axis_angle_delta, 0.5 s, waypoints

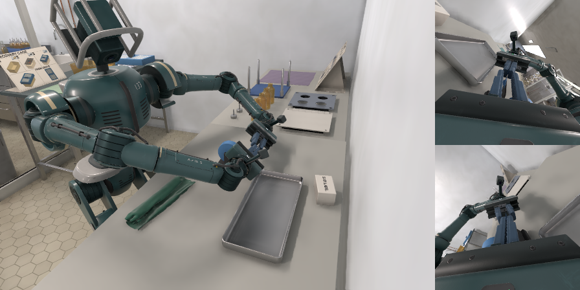R 501 205 979, -23 97 -12, 76 10 -64, 2. L 493 234 978, 38 -92 3, -71 -27 64, 18. Base. Camera 933 -485 1440, -57 67 -48, 77 63 -5

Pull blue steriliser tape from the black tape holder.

right position: 0.0 0.0 0.0; rotation: 0.33 -0.18 -0.93 0.1; gripper: 0.3
left position: -0.5 2.6 0.4; rotation: -0.07 0.22 0.97 0.1
